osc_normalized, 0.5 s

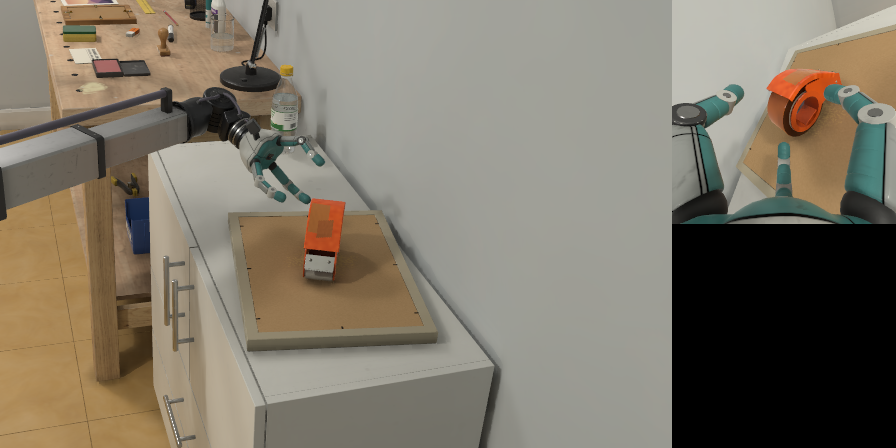R 866 209 154, 49 -81 -33, -53 3 -85, 99, tips 0 -58 147, 50 29 147, -50 29 147. Camera 345 -1273 924, 33 82 -48, 94 -34 8

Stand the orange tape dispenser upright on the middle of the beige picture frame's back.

[0.001, 0.001, 0.312, -0.003, -0.002, 0.000, -0.40, 0.000, 0.000, 0.000, 0.000, 0.000, 0.000, 0.000, 0.000, 0.000]
